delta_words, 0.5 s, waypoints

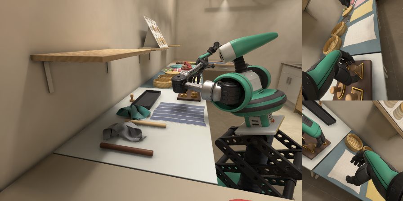R 462 213 1533, -1 100 0, -98 -1 20, 47, tips 15 16 125, 21 78 125, 4 78 125, -12 78 122, -28 80 109. L 364 337 1344, 0 100 2, 28 2 -96, 43, tips 14 -18 124, 21 -76 126, 4 -76 125, -13 -77 122, -28 -79 109. Base. Camera 406, 0 33 94, 100 0 0

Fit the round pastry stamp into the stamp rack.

R right 0 open 1t500500500m500500500r500501500l501499500 L left 12 up 56 near 6 tipaway 1 ccw 1t500499500i500500500m500501500r500500500l500500500 B500500500
